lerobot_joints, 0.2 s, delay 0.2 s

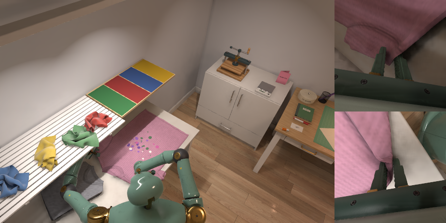R joints 128 -5 -127 98 129 -59 171, 442 38 799, 0 0 -100, -92 -38 0, 14. L joints 72 46 -49 66 94 -71 -102, 717 366 809, 53 -27 -81, -60 55 -58, 18. Torso joints 199. Base. Camera -354 31 2302, 70 -11 -70, -7 -99 8
{"right_j1.pos": 128.2, "right_j2.pos": -5.2, "right_j3.pos": -127.1, "right_j4.pos": 98.4, "right_j5.pos": 128.6, "right_j6.pos": -59.2, "right_j7.pos": 171.0, "right_grip.pos": 13, "left_j1.pos": 72.2, "left_j2.pos": 45.9, "left_j3.pos": -48.8, "left_j4.pos": 66.0, "left_j5.pos": 93.6, "left_j6.pos": -70.9, "left_j7.pos": -101.7, "left_grip.pos": 17, "t1.pos": 199.0, "forward.pos": 0.0, "left.pos": 0.0, "turn_left.pos": 0.0}

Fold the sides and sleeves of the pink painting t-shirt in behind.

{"right_j1.pos": 129.9, "right_j2.pos": -5.5, "right_j3.pos": -125.9, "right_j4.pos": 99.4, "right_j5.pos": 130.2, "right_j6.pos": -60.0, "right_j7.pos": 172.0, "right_grip.pos": 26, "left_j1.pos": 71.4, "left_j2.pos": 48.6, "left_j3.pos": -48.4, "left_j4.pos": 69.9, "left_j5.pos": 94.5, "left_j6.pos": -71.8, "left_j7.pos": -100.0, "left_grip.pos": 26, "t1.pos": 199.1, "forward.pos": 0.0, "left.pos": 0.0, "turn_left.pos": 0.0}
